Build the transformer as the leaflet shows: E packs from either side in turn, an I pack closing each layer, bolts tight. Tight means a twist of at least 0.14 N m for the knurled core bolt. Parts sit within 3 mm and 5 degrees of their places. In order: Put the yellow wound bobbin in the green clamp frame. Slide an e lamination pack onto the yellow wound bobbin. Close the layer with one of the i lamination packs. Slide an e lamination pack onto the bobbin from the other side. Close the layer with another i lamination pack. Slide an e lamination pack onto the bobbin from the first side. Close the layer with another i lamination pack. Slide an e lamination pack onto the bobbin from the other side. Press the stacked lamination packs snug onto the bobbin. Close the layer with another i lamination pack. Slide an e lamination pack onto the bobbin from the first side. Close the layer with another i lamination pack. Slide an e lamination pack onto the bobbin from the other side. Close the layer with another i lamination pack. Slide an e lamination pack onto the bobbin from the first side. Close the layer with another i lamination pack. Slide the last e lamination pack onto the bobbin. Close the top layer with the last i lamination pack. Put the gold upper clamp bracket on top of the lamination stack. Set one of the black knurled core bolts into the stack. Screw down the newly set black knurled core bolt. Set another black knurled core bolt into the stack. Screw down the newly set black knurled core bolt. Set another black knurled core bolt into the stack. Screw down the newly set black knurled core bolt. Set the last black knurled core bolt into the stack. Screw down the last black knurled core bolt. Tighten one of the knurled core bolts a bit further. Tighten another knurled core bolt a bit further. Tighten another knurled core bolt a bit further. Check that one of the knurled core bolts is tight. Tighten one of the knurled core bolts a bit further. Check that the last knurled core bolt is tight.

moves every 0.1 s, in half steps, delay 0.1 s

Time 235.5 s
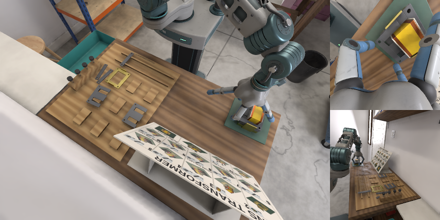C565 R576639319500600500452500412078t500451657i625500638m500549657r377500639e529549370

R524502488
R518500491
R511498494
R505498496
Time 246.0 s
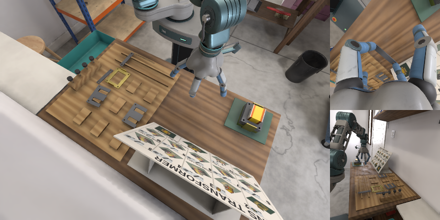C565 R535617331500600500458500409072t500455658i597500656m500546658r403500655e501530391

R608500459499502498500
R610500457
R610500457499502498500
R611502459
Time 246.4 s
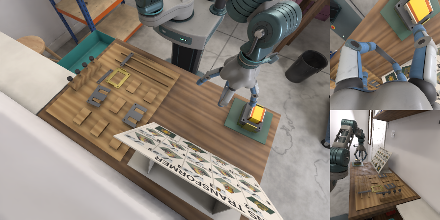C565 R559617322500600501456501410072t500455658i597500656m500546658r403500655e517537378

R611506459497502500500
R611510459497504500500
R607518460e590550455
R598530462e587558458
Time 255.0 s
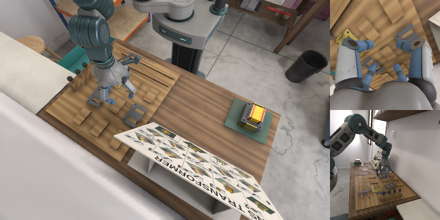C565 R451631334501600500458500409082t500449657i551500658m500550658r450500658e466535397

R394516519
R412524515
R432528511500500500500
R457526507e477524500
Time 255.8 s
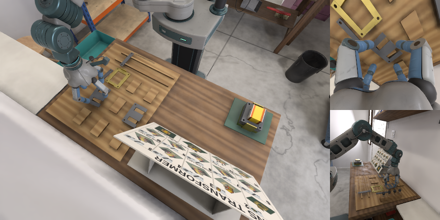C565 R429638338500600500459500409082t500449657i551500658m500550658r450500658e456542397

hold
hold
hold
R500508500
R500516500
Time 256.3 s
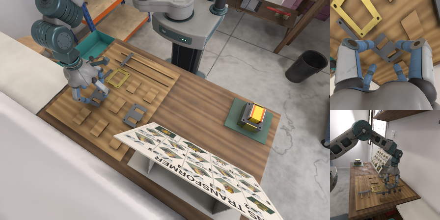C565 R429638338500600500459500409082t500449657i551500658m500550658r450500658e456542397

R500526500
R502530499
R502524499
R500514500
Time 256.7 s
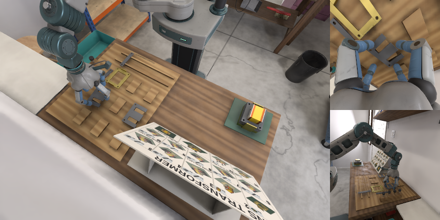C565 R429644338500600500459500409082t500449657i551500658m500550658r450500658e455544395

hold
Rm500501500
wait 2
Rt500512500i488500500m500488500r512500500
hold
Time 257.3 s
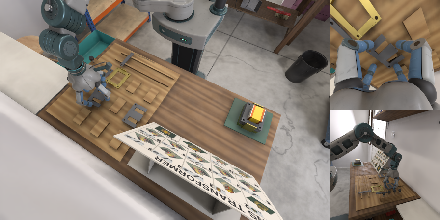C565 R429645337500600500459500409082t500449657i551500658m500551657r450500658e455545395

Rt500512500i487500500m500488500r512500500
Rt500500499i494500500m500499500r505500500
Rt500500499i495500500r505500500
Rt500514496i483500494m500480494r517500494
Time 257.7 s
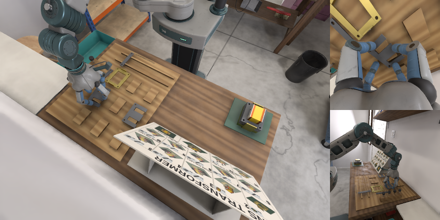C565 R429644337500600500459500409072t500454657i537500658m500545658r463500658e455544395

Rt500526491i467500484m500463485r533500484
Rt500536486i457500474m500450475r541500475
Rr528500482
R500498500r511500494
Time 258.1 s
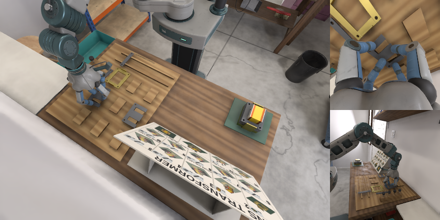C565 R429644337500600500459500409072t500454657i535500657m500545658r501500638e455544395

R498496501r497500505
R506486501i463500477r494500507
R519468498i485500490m500450474r499500502
R536460494i488500492r503500499
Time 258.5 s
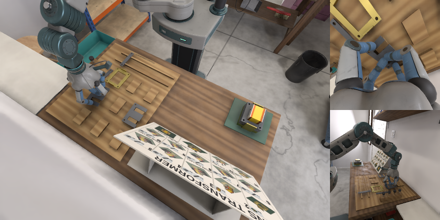C565 R430642337500600500459500409071t500455657i508500646m500546658r495500644e456544395

R552460491r508500494
R551468493
R536478494
R519490498
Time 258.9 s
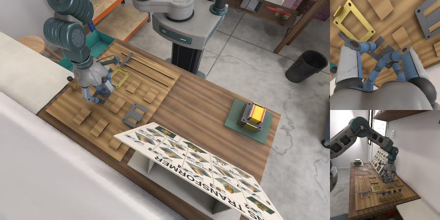C565 R440635336500600500459500409072t500455657i507500645m500546658r493500645e461538397

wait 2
R500498500
hold
Rt500533489i514500508r487500508
Ri516500508r484500508
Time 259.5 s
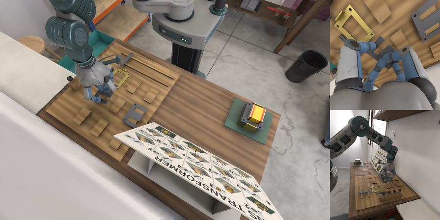C565 R441634336500600500459500409072t500455657i507500645m500546658r493500645e462538397

Ri516500508r484500508
Ri517500507r483500507
Ri518500506r483500506
Ri518500505r482500505
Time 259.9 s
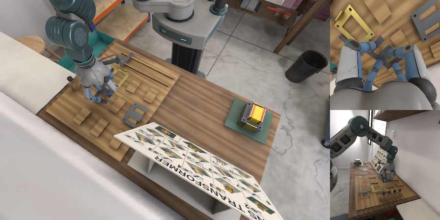C565 R441634336500600500459500409072t500455658i527500655m500545658r474500655e462538397

Ri518500504r482500504
Rt500533488i519500503r482500503
Ri519500502r481500502
Ri519500501r481500501
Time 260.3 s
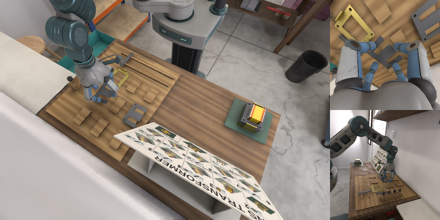C565 R441634336500600500459500409072t500455658i548500660m500545658r453500660e462538397

Ri519500500r481500500
Ri519500499r481500499
hold
Ri514500498r487500499
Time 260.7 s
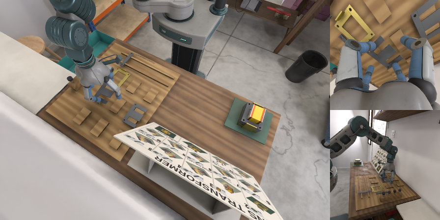C565 R441634336500600500459500409072t500455658i568500661m500545658r433500660e462538397

Ri518500496r484500497
Ri519500495r481500495
Ri519500493r481500494
Ri518500492r482500493
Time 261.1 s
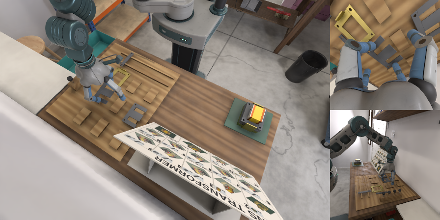C565 R441634336500600500459500409072t500455658i587500657m500545658r415500657e462538397

Ri518500491r482500491
Ri517500490r483500490
Ri513500492r486500492
Ri510500494
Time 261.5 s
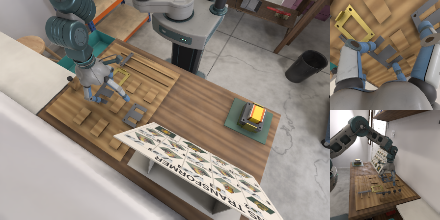C565 R441634336500600500459500409072t500455658i608500648m500545658r394500648e462538397

hold
hold
hold
R507492499500496500500
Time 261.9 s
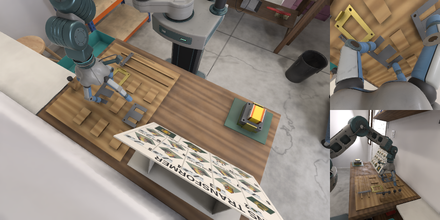C565 R441634336500600500459500409072t500455658i618500642m500545658r385500644e462538397

R517482496500490500500
R542472492500478500500
R570466487500466500500
R596470482500452500500
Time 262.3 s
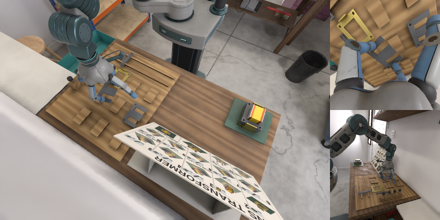C565 R447630334500600500470500404072t500455658i619500642m500545658r385500644e464536398

R612478479500444500500
R619486478500440500500e548494489
R619490478500438500500e547500485
R619492478500438500500e548500479
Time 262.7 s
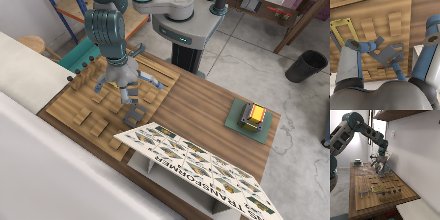C565 R472626330500600500513500401072t500455658i619500642m500545658r385500644e474533397

R620494477502440499500e546504478
R620492477502440499500
R619492476500440500500
R619490476500440500500
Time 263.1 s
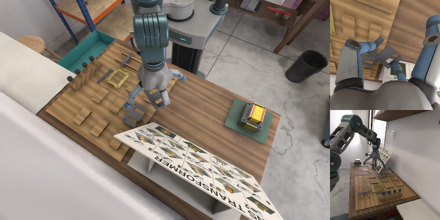C565 R498624325500600500556500417072t500455658i619500642m500545658r385500644e485533392

R619490476500440500500
R618490474499440498500
R618490474499440498500
R619490473500440500500
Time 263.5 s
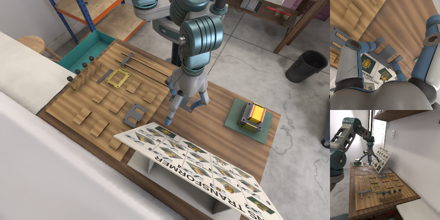C565 R524622320500600500587500450072t500455658i619500642m500545658r385500644e497535385

R618492474500440500500e564530458
R618494474499440498500e565532460
R616494475499440498500
R619492473500440500500
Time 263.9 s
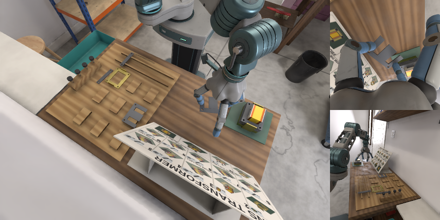C565 R549620314500600500600500494072t500455658i619500642m500545658r385500644e511540375

R619494473500440500500
R619494473499440498500
R619494473499440498500
R619498473497438500500
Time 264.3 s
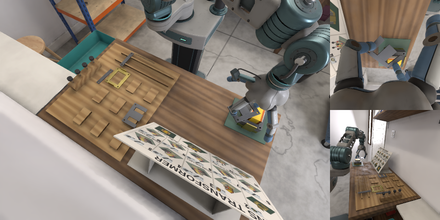C565 R575619308500600501592500539072t500455658i619500642m500545658r385500644e528547365

R618504477497436500500
R609516482499438498500
R595532484499444498500
R566546490497458500500
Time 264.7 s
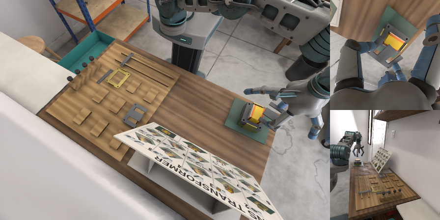C565 R600621303500600501564499577072t500455658i619500642m500545658r385500644e549556357

R536552499497472500500
R508546504499486498500
R497536503499496498500
R494526502
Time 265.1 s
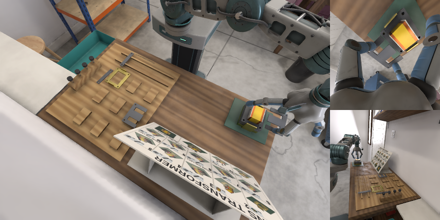C565 R607632303500600501548499588072t500455658i619500642m500545658r385500644e558563355

R494518502
R496508501
R497500500500500500500
R498498501
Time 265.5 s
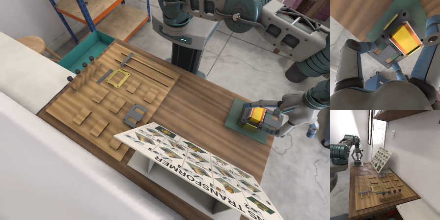C565 R606635303500600500548500588072t500455658i619500642m500545658r385500644e557564356

hold
hold
R498498501
R497498503
R494498502499500498500
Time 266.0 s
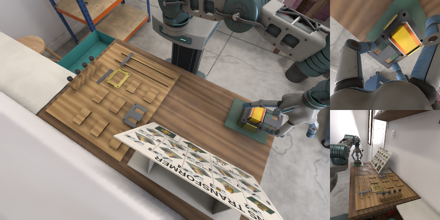C565 R606635303500600500548500588072t500455658i619500642m500545658r385500644e557564356

R493498503
R493498503
R495496504
hold
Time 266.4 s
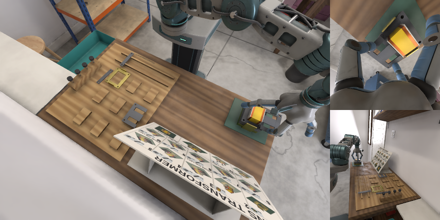C565 R604635304501600500548500588072t500455658i619500642m500545658r385500644e555563357

hold
hold
hold
R498500501499500498500
R496502501
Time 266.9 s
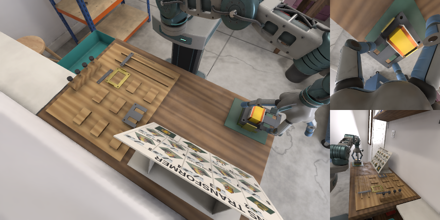C565 R604635304500600500548500588072t500455658i619500642m500545658r385500644e554563357

R494500502e491506502
R497500503
R497500503
R498500504
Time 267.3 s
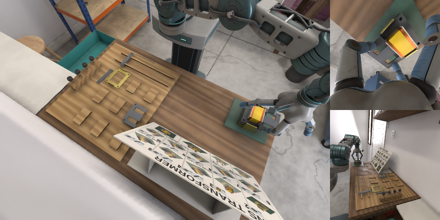C565 R603635304501600499548500588072t500455658i619500642m500545658r385500644e553563357

R497498503
R494498499
R494498499
R497498503
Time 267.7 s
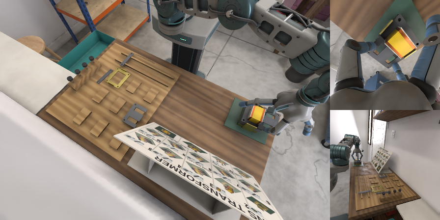C565 R603635305501600499548500588072t500455658i619500642m500545658r385500644e552563357

R497498505
R496498501
R494498499
R494500502
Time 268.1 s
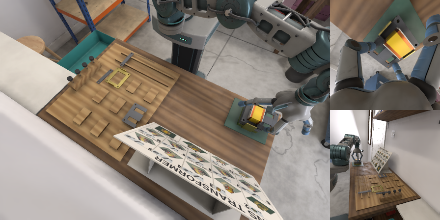C565 R602635305501600499548500588072t500455658i619500642m500545658r385500644e551563358

R491500505
R489498506
R489496506
R489498506
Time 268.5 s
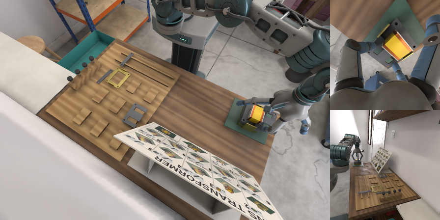C565 R600635306501600499548500588072t500455658i619500642m500545658r385500644e550562358

R489500506
R489500506
R489500506
R489502506
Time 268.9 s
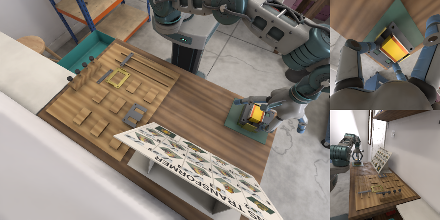C565 R598635307501600499548500588072t500455658i619500642m500545658r385500644e547560360

R493502503
hold
hold
Rt500526494i506500496m500454479r495500497
Rt500509500m500473494r494500496
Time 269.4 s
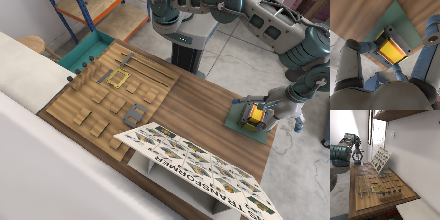C565 R597636308501600499548500588072t500455658i619500642m500545658r385500644e546560360

Rt500486505m500510505r493500496
Rt500461501i501500499m500541502r498500500
Rt500458500m500548499r496500498
Rt500467495m500540495
